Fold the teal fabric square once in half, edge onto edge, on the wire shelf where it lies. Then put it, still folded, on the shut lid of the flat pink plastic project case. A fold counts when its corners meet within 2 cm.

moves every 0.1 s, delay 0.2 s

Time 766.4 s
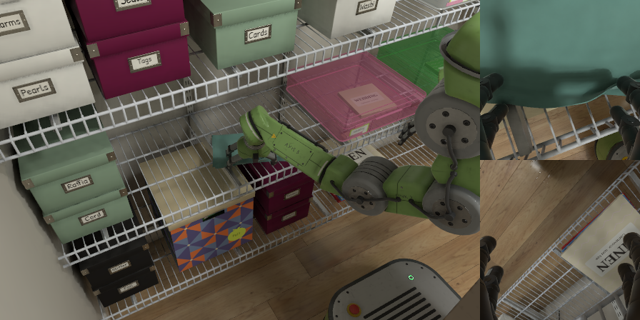C546 R656730493500600500405500532126t518426647i518574647m482574647r482426647e673669418 L509713459496590544599499510116t518566646i518434646m482433646r482566646e569656382

L500481509504500500500
L499479520507500501500
L500480527509500501500
L500481527509500501500
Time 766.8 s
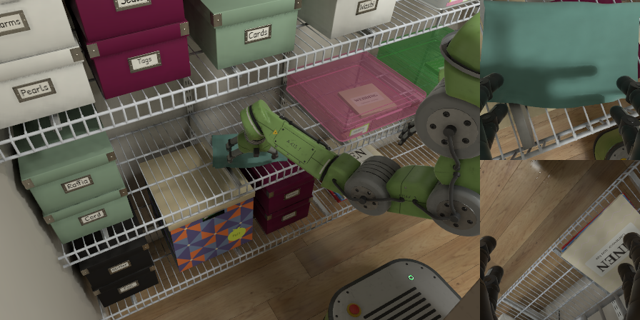C546 R656730493500600500405500532126t518426647i518574647m482574647r482426647e673669418 L509706462496588548599499510116t518566646i518434646m482433646r482566646e570654381

L500484524509500501500
L500487519508500502500
L500490513505500501500
L500494506
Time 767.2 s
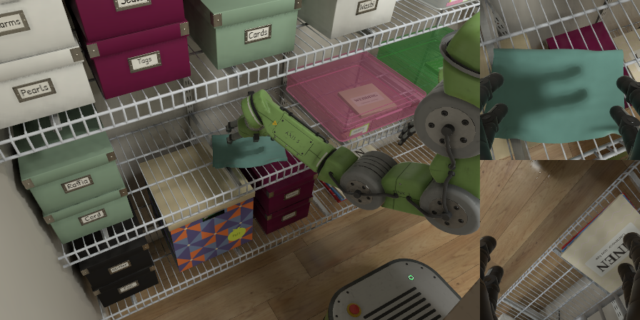C546 R656730493500600500405500532126t518426647i518574647m482574647r482426647e673669418 L509699472495582558599499510116t518566646i518434646m482433646r482566646e568654384

L500498502501500500500
hold
hold
L508503501502500501500t500497500i500503500m500504500r500497500
L516507503504500501500t500491500i500509500m500510500r500491500
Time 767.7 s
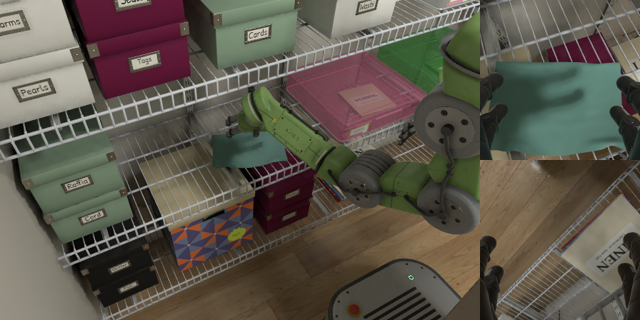C546 R656730493500600500405500532126t518426647i518574647m482574647r482426647e673669418 L508697476494579561599499510116t518566646i518434646m482433646r482566646e567654385

L523511505505500501500t500488500i500513500m500513500r500487500
L526512506505500501500t500491500i500512500m500513500r500488500
L525512506505500501500t500494500i500513500m500513500r500487500
Re500499500 L523511506505500501500t500496500i500513500m500513500r500487500e513511490
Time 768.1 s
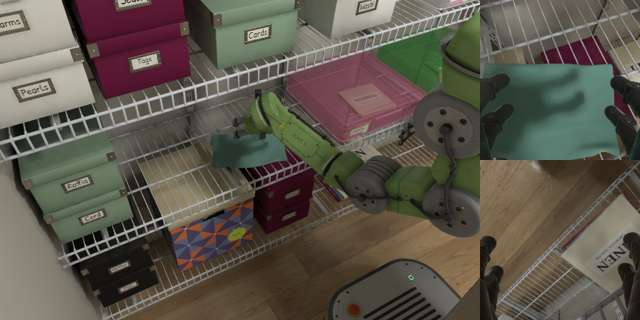C546 R656730493500600500405500532126t518426647i518574647m482574647r482426647e673669418 L514700478493576565599500510099t518558647i518442646m482443646r482557646e572656382

L518509505504500500500t500495500i500512500m500513500r500488500
L513506503503500500500t500493500i500512500m500511500r500488500
L507503501t500491500i500505500m500505500r500495500
L503500500t500490500i500505500m500504500r500495500
